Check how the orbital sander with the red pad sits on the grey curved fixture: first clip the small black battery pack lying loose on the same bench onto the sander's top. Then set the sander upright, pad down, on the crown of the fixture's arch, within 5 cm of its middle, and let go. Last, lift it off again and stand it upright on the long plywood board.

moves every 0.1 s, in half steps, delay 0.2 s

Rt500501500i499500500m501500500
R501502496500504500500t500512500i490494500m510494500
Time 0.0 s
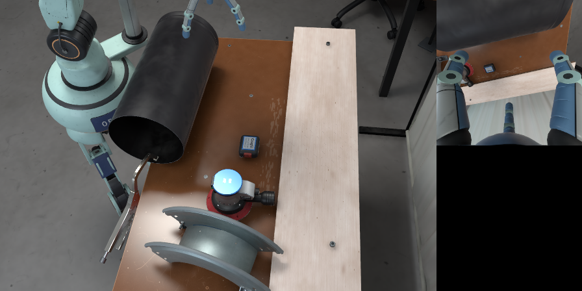C555 R479685478500600500581500558142t500418647i571541647m429541647e394621493

R503504490500508500500
R507506483500514500500t500510499i491495499m509495499
R511508478500522500500t500507499i491495499m509495499
R513514470500530500500t500506500i490495500m510495500
R515518465500534500500t500505500i490494500m510494500
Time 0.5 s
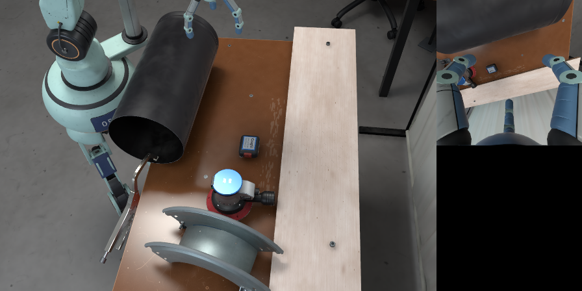C555 R480686475500600500586500551121t500431647i559534647m441534647e395621492

R518520461500536500500t500506500i491494500m509494500
R520520460498538499500t500507500i496497500m504497500
R520520462498538499500t500508500i496498500m504498500
R517522463500540500500t500500501i498499500m502499500
R515524465500538500500t500506501i485492499m515492499
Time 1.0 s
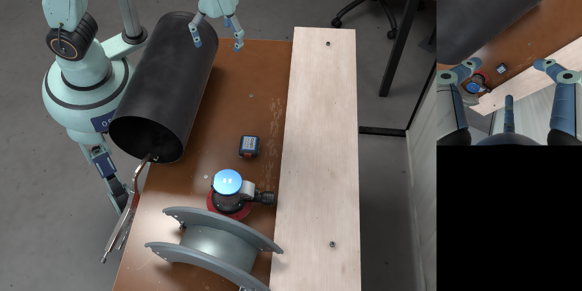C555 R485691465500600500598500520096t500441646i547527647m453527647e401623489

R515524463498538499500t500503500i499500500m501500500
R513524462498538499500t500505499
R513526464500538500500
R514528467500538500500
R516530467500538500500
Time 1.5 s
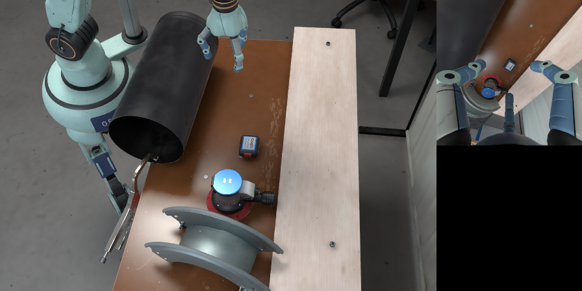C555 R489698456499600500599501484086t500447647i543525647m457525647e407627485

R516530467499538498500i501500500m499500500
R515534469499538498500
R512536472500538500500
R510536472500538500500
R510536474498538499500
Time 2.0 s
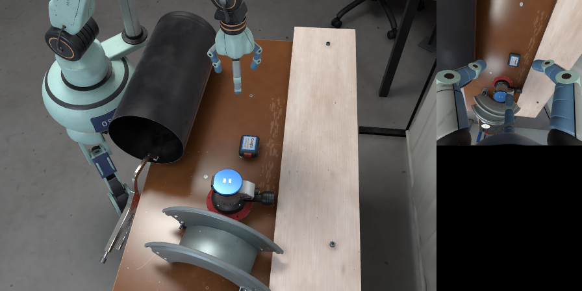C555 R493707447500600500586500449088t500448646i545526647m455526647e414631481

R511538478498538499500
R510540480500538500500
R510540480500538500500
R509542482500538500500
R508542481500538500500
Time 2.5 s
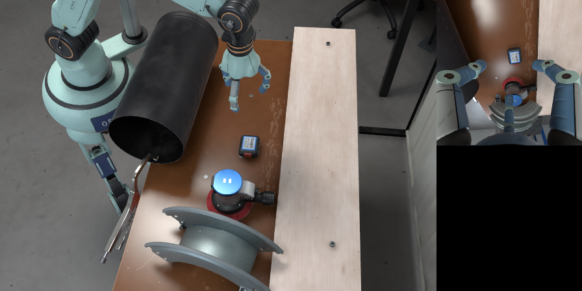C555 R496717440499600500562501422088t500448646i545526647m455526647e419635477

R505544483500540500500
R505542485499538498500
R505544489499538498500
R504546493500538500500
R504548495500538500500
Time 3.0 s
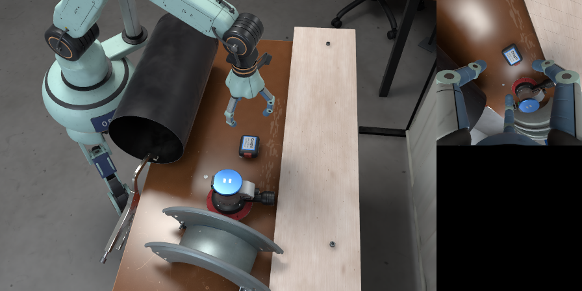C555 R498729436500600500530500405088t500448646i545526647m455526647e424639473

R504544495500536500500
R503542497498534499500
R501536498498530499500
R500528500500524500500
R500520500500516500500
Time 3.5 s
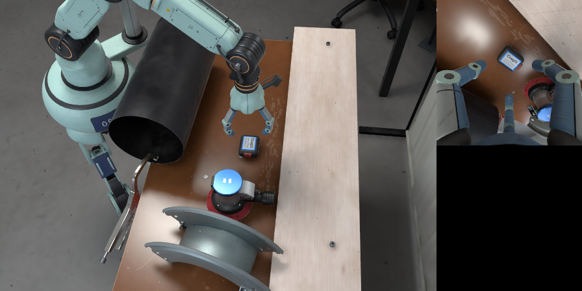C555 R499741434500600500496500400088t500448646i545526647m455526647e428644471

R500512500500510500500
hold
hold
R500500500t500501500i499499500m501499500
R500506500t500505500i496498500m504498500
R500512500
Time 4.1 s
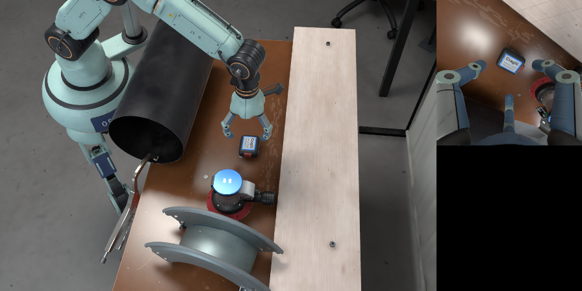C555 R499745434500600500485500401088t500448646i545526647m455526647e429645470

R500520500t500501500i498499500m502499500
R500528500t500509499i488493498m512493498
R500536500t500501500i499499500m501499500
R500542500t500510499i489494498m511494498
R500542500t500497501i504502501m496502501
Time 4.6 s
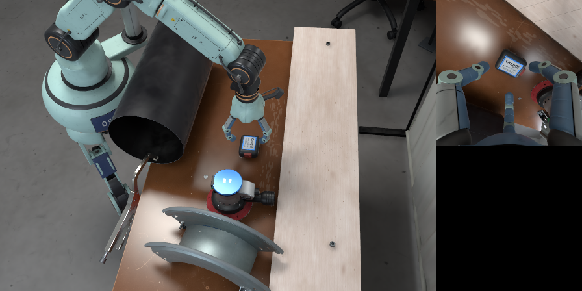C555 R499750435499600500485500401071t500456646i537522646m463521646e430646469

R502542501501502498500
R502538501
R501532498t500498500
R501524498
R500516500
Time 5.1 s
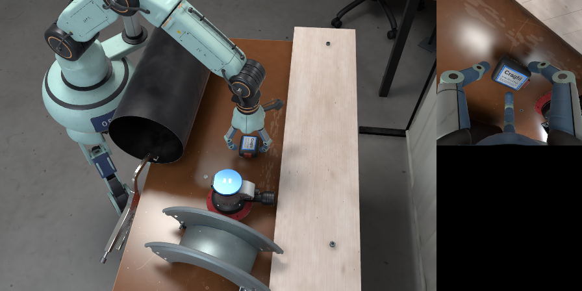C555 R499761435500600501484501401076t500454647i540523647m460523647e434651467

R500508500
hold
hold
hold
Rt500512500i490494500m510494500
hold
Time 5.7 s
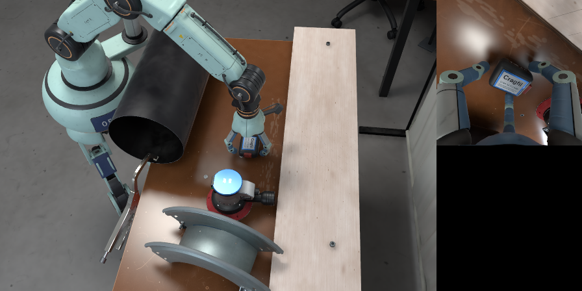C555 R499764434500600501484501401076t500453647i540523647m460523647e435652466

Rt500512500i489494500m511494500
Rt500503499i495497499m505498499
Rt500515495i479488492m521489492
Rt500527489i465480482m535480482
Rt500532485i459478476m540477476
Rt500531486
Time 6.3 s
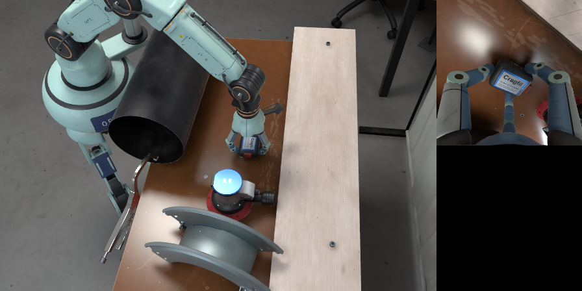C555 R499764434500600501484501401060t500463647i534519647m467519647e435652466

Rm539479477
Rt500529487
Rm540478477
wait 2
R500488500
R500476500
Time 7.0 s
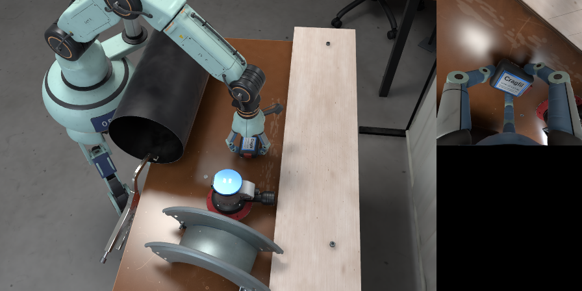C555 R499764434500600501484501401057t500466645i533518646m467518646e435653466

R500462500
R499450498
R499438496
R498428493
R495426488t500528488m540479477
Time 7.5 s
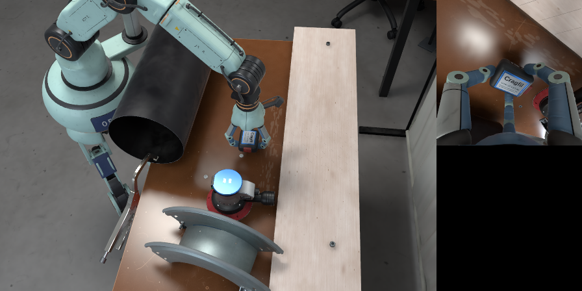C555 R499755434500600501484501401057t500466645i533518646m467518646e432649468

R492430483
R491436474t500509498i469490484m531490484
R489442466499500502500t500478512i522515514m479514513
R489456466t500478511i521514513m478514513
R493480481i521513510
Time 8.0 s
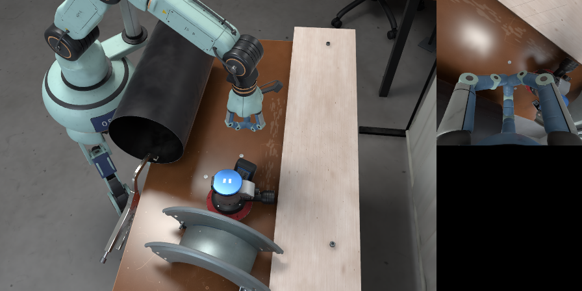C555 R498736429500600501484501401000t500490637i506501634m494501635e427643469

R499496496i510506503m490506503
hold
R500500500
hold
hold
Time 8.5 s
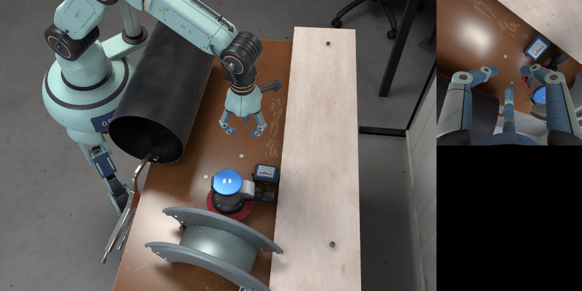C555 R497732426500600500484500401046t500469647i527515647m473515646e425643468

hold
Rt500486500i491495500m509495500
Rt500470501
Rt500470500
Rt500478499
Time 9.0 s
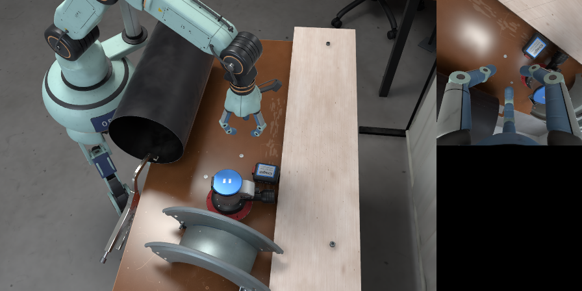C555 R496732426500600500484500401047t500466647i526515647m474515646e425643468

hold
hold
hold
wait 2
R504500493t500497500
R509500484500502500500
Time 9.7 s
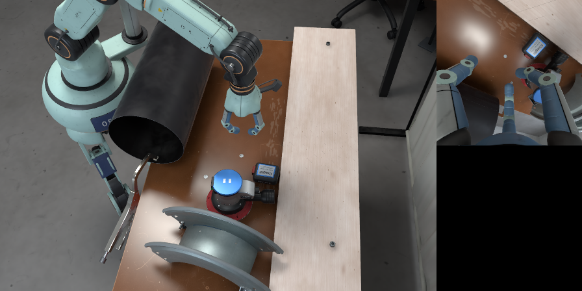C555 R496732426500600500484500401057t500433647i519511647m482510646e425643468

R516502473
R521506464500502500500
R524510453500504500500
R527514445500506500500
R527522445
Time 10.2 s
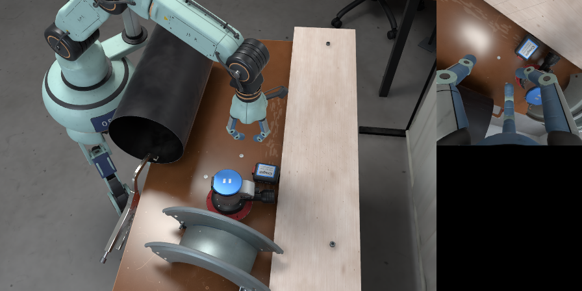C555 R500732420500600500483500401059t500430647i519511647m482510646e429647465

R525528451498504499500
R523538457499504498500
R520546466499504498500
R513548477500504500500
R506542487500504500500
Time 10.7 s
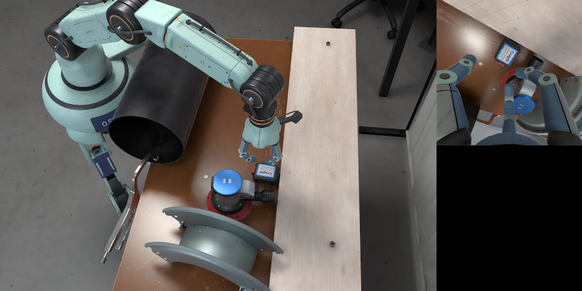C555 R507740406500600501478501402059t500430647i519511647m482510646e436663456

R502532494
R499524498498502499500
R498514499
R500504500
hold
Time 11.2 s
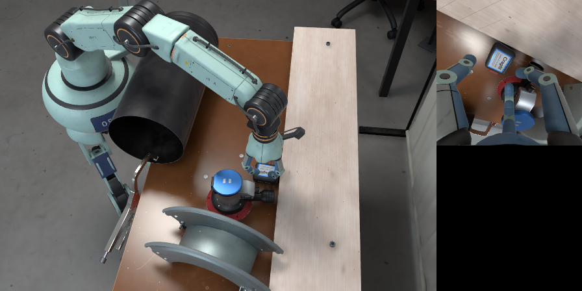C555 R508749403500600500476500403059t500430647i519511647m482510646e439670453

hold
hold
R502504501
R502508501
R502512501
R502512501
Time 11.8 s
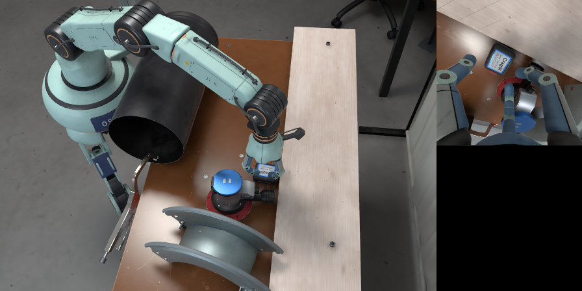C555 R508750403500600500476500403059t500430647i519511647m482510646e439670453

R500512500
R500512500
R500512500
R500512500
R500512500
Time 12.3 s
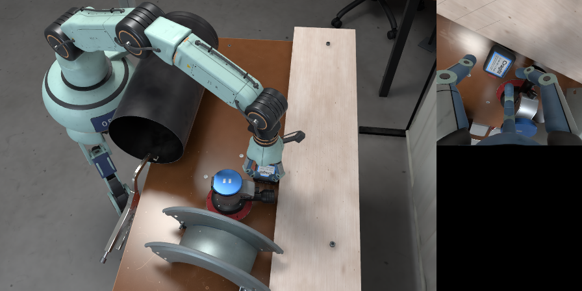C555 R509753403500600500476500403059t500430647i519511647m482510646e440671453

R500512500
R500510500
R500510500
R500512500
R500512500
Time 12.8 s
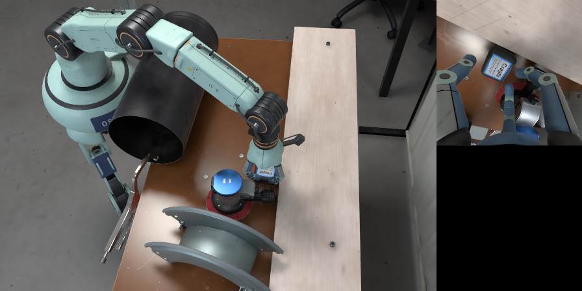C555 R509756403500600500476500403059t500430647i519511647m482510646e440672453

R500512500
R502510501
R500512500
R500512500
R500512500
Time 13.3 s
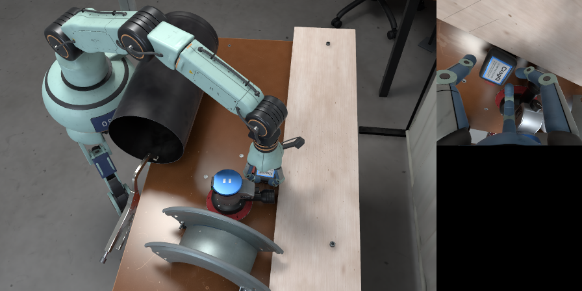C555 R509759403500600500476500403059t500430647i519511647m482510646e441673452

R500510500
R500510500
R500512500500502500500
R500510500
R500506500
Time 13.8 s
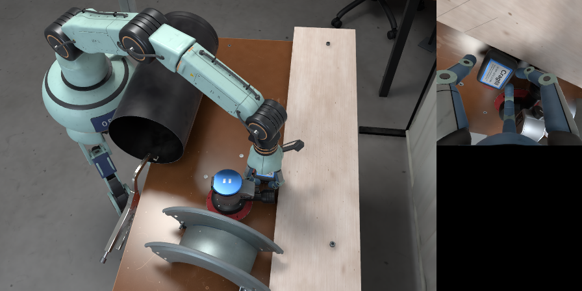C555 R509763403500600500476500403059t500430647i518511647m482510646e441675452

hold
hold
Rt500506500i498499500m502499500
Rt500517502
Rt500517501
Rt500515500
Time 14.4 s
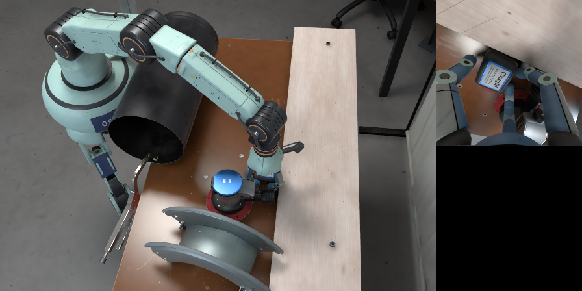C555 R509764403500600500475500403058t500432647i518511647m482510646e441675452

Rt500516499m502498500
Rt500517499i499496499m502495500
R501500498t500517499i498493499m503492500
Rt500517498i497490498m503489498
Rt500517498i496489497m504489496
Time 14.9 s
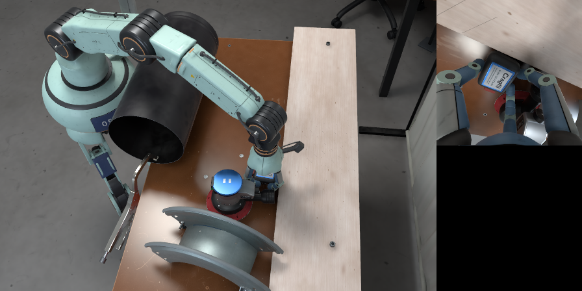C555 R509764403500600500475500403049t500445647i517513647m483513647e441675452

Ri495488496m503489496
hold
hold
R500496500
R500492500
R500486500
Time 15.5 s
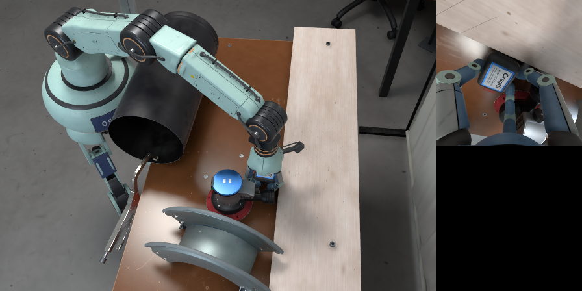C555 R509764403500600500475500403048t500446647i516512647m483512647e442675452

R500480500
R500476500
R499474502
R499474502
R500472500
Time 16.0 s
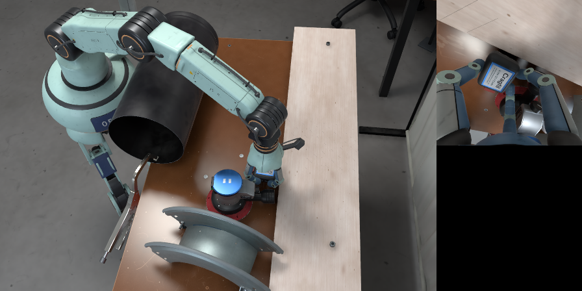C555 R509759403500600500475500403048t500446647i516512647m483512647e441674452

R502472499
R502472501
R499472502
R498472501
R498474501
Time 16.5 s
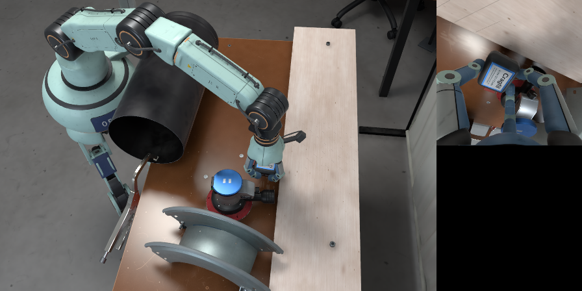C555 R509752403500600500475500403048t500446647i516512647m483512647e440671453

R500474500
R498472499500498500500
R496472499500492500500
R496472499500480500500
R496474499502468501500
